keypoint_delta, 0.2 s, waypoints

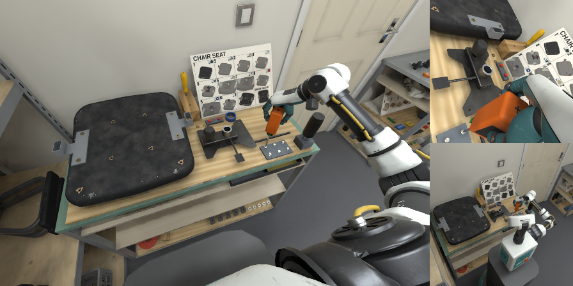R 225 471 493, 1 100 2, -86 0 51, 36, tips 14 21 124, 25 71 125, 7 72 126, -10 44 56, -22 42 51. Base. Head -20 50. Camera 677, 0 78 63, 100 0 0

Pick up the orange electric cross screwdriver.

R500502500487499508513499492t503533489i498483495m499483494r500500500l501499501 B500500500
